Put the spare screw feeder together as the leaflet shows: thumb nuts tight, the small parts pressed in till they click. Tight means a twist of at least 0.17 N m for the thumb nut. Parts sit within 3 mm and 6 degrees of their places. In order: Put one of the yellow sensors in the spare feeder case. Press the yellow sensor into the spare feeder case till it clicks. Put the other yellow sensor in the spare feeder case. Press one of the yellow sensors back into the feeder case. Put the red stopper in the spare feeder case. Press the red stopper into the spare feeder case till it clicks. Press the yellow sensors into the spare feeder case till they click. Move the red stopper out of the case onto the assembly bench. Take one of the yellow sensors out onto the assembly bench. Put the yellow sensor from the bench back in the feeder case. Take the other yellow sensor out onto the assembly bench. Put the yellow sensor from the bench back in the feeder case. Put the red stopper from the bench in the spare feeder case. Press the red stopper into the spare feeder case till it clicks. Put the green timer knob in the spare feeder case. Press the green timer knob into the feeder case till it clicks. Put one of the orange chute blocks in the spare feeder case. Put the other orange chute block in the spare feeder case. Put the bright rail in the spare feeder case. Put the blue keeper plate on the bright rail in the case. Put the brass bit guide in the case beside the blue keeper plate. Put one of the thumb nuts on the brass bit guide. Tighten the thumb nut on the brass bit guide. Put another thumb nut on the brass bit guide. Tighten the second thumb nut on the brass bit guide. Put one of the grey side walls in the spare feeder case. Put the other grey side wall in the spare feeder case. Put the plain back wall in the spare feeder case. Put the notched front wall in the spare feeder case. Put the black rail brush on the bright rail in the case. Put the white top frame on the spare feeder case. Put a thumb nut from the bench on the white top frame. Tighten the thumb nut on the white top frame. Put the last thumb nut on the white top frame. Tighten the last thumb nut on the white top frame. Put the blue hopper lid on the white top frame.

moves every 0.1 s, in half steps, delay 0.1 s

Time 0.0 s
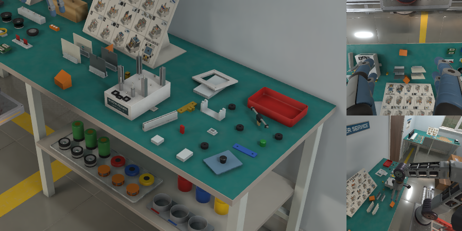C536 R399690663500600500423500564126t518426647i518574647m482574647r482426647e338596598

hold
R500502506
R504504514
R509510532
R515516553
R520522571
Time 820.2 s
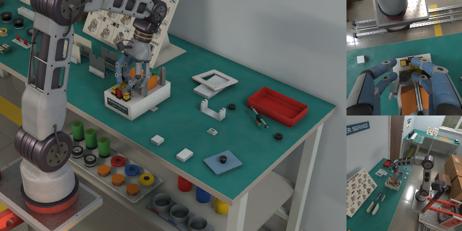C536 R470742629472593475433500575030t518477647i518523647m482523646r482476646e431648578

hold
Rt500502500i500498500m500499500r500501500
Rt500505500i500495500m500495500r500504500
Ri500495500m500492500r500508500
Rt500505500i500495500m500496500r500510500
Rt500505500i500495500m500495500r500504500
Rt500501500i500499500m500499500r500501500
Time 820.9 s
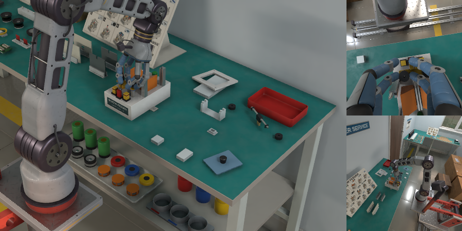C536 R470742628472593475434500575017t518484647i518517647m482519647r482481647e431648578

Rt500504498i500492497m500490497r500509497
Rt500511494i500482491m500479491r500521491
Rt500519490i500473485m500469484r500531484
Rt500516492i500478487m500469483r500532483
Rt500512494i500484491
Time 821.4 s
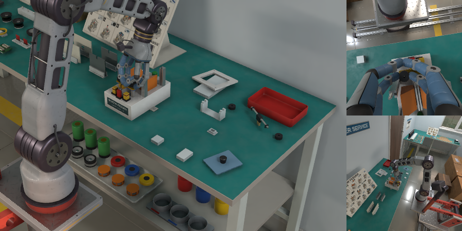C536 R470742628472593475434500575000t518493642i518504641m482516646r482483646e431648578

Rm500469484
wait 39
R500500500500504500500
R500500500500512500500
R500500500500522500500
R499500501501530499500r500531484
R500498503500536500500
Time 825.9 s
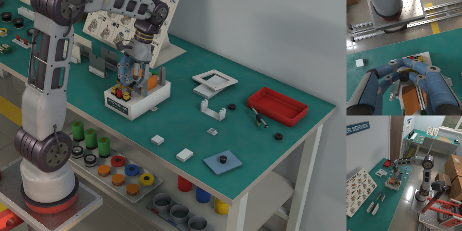C536 R470742629469593479444500583000t518493642i518504641m482517646r482483646e431648577

R500498503500538500500
R500500503500538500500
R499500501501540499500m500469484
R500500503500540500500
R500498503500540500500
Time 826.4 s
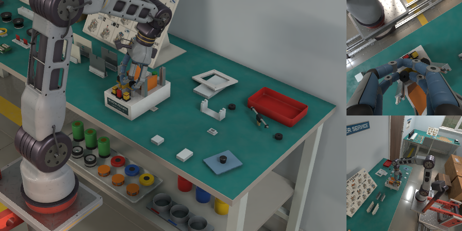C536 R469742630464593491474500597000t518493642i518504641m482517646r482483646e430647575

R500500503500538500500
R500500503500538500500
R500500503500540500500
R501500501500540500500
R501500501500540500500
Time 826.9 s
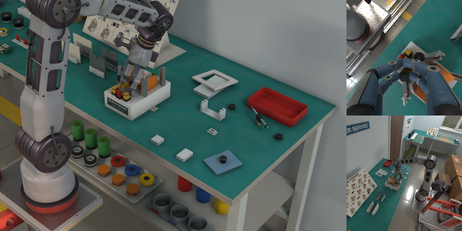C536 R469742631462593503507500600000t518493642i518504641m482517646r482483646e428646571

R501500501500538500500
R501500501500538500500
R500500503500538500500
R500500503499540499500
R501500501499540499500
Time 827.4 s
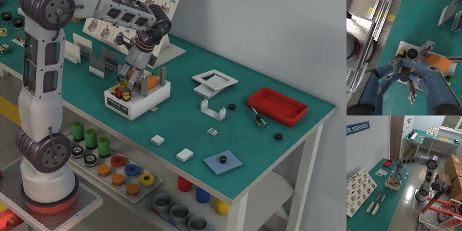C536 R469742632465593515540500592000t518493642i518504641m482517646r482483646e425645568

R501500501500538500500
R501500501500536500500
R501500501500528500500
R500500500500518500500
R500500500500508500500
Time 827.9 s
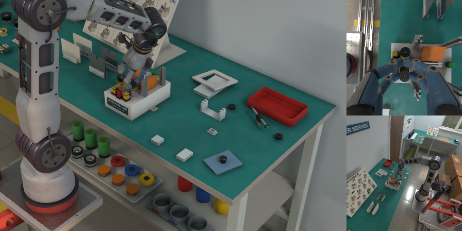C536 R470742633471593524562500578000t518493642i518504641m482517646r482483646e422645564

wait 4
Rt500508496i500488494m500473487r500527487
Rt500498500i500501500m500486494r500514494
Rt500487504i500515505m500501500r500499500
Rt500485504i500519506m500506501r500494501
Rm500506500r500494500
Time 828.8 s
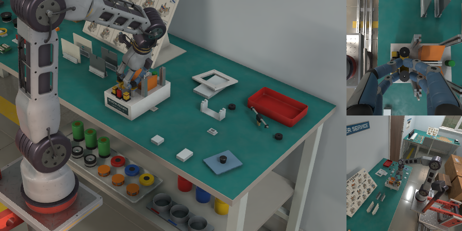C536 R470742633471593524563500578009t518486645i518510644m482519646r482482646e421645564

Rm500505500r500494501
Ri500503500m500502500r500498500
hold
Rm500499500
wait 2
R500498500500496500500
R499498499500490500500
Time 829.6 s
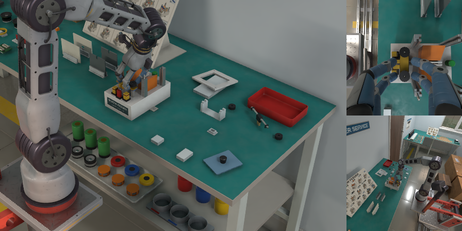C536 R470742633471593524563500578029t518477647i518523646m482523647r482477647e421645564

R499500499500478500500
R500500497500470500500
R501502499500464500500
R498500496500462500500
R499500499500460500500
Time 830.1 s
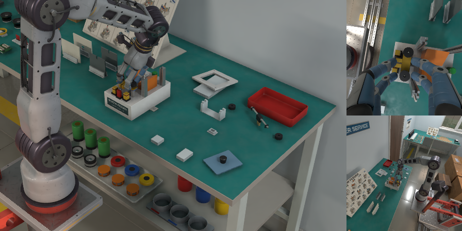C536 R470742633466593517544500590029t518477647i518523646m482523647r482477647e425645567

R498500496500460500500
R500502497500462500500
R500500497500462500500
R500500497500462500500
R500500497500462500500
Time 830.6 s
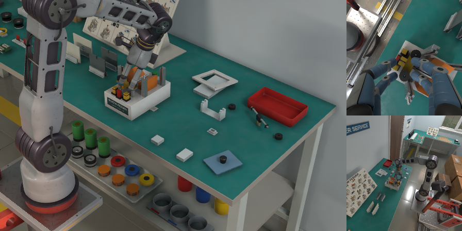C536 R469742631463593505512500599029t518477647i518523646m482523647r482477647e428646571

R501500496500462500500
R500502497499460501500
R500500497500460500500
R500500497500462500500
R500498497500462500500
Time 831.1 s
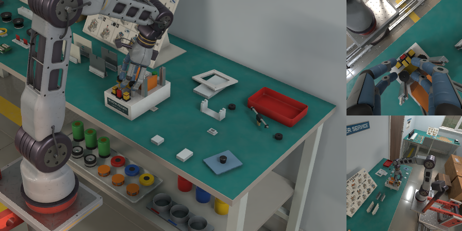C536 R469742630463593492478499598029t518477647i518523646m482523647r482477647e430647574

R501500499499462499500
R503498497500462500500
R503500497500462500500
R501500496500462500500
R500500497500464500500
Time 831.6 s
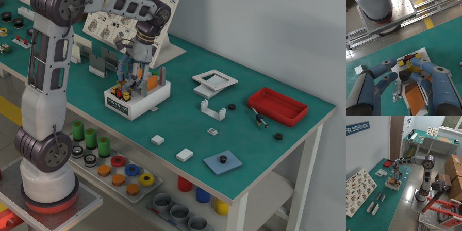C536 R470742629468593481447500585029t518477647i518523646m482523647r482477647e431648577

R501500499500474500500
R501500499499482499500
hold
hold
hold
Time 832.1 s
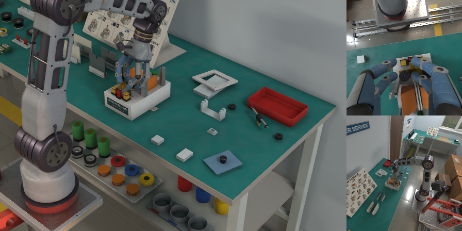C536 R470742628472593475433500575029t518477647i518523646m482523647r482477647e431648578

Rt500503500i500497500m500497500r500503500
Rt500505500i500495500m500493500r500507500
Rt500505500m500495500r500510500
Rt500505500i500495500m500495500r500505500
Rt500505500i500495500m500501500r500500499
Rt500504500i500495500r500499499
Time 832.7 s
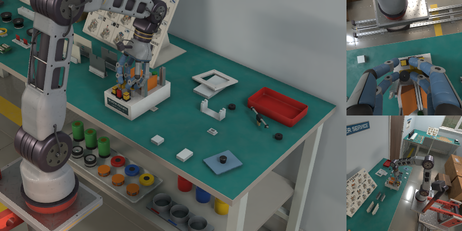C536 R470742628472593475434500575016t518485647i518516647m482520647r482481647e431648578

Rt500504498i500493497m500490496r500511496
Rt500510495i500484493m500479492r500522492
Rt500517491i500475486m500469485r500532485
Rt500516491i500478487m500467483r500533483
Rt500512493i500483490m500468484r500533483
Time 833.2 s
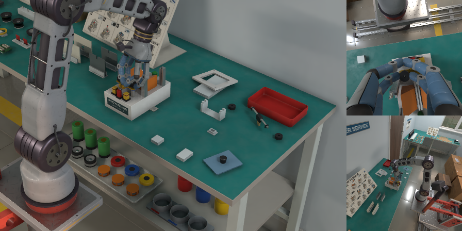C536 R470742628472593475434500575000t518493643i518504641m482518646r482483646e431648578

hold
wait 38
R500500500501502501500
R499500501501508501500
R499500501500516500500
R499500501500526500500
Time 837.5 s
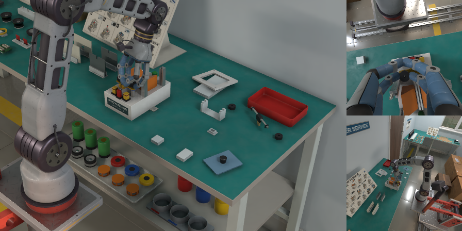C536 R470742629471593477438500578000t518493643i518504641m482517646r482483646e431648577

R497500503500534500500
R499500504500538500500
R499500504500538500500
R499500504500538500500
R499500504500538500500
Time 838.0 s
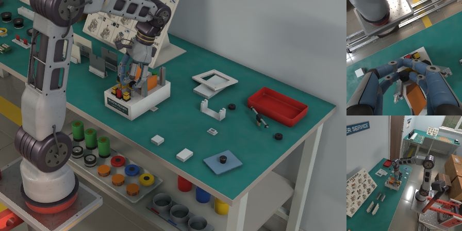C536 R469742630465593487464500593000t518493643i518504641m482517646r482483646e431647575

R499500504500538500500
R500500503500538500500
R500500503500540500500
R500498503500540500500
R500498503500538500500
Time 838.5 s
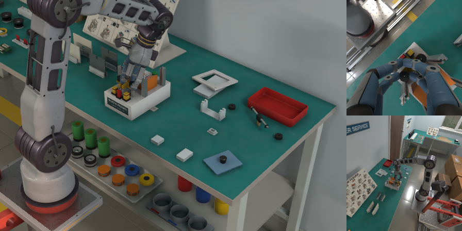C536 R469742631462593499498500600000t518493643i518504641m482517646r482483646e429647572

R500500503500538500500
R500500503501538499500
R502500504501540499500
R502500504500540500500
R502500504500538500500
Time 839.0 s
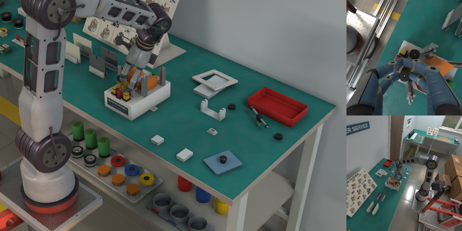C536 R469742632464593511531500595000t518493643i518504641m482517646r482483646e426646569

R502500504500538500500
R502500504500538500500
R503500503500538500500
R503500503501530499500
R501500501501522499500
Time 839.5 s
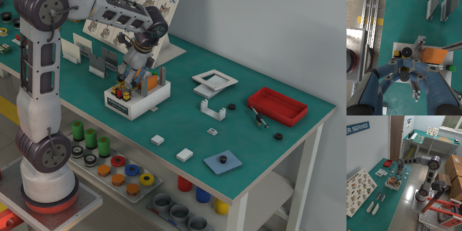C536 R470742633470593522559500581000t518493643i518504641m482517646r482483646e422645565

R501500501500512500500
R500500500500506500500
hold
R500500500
hold
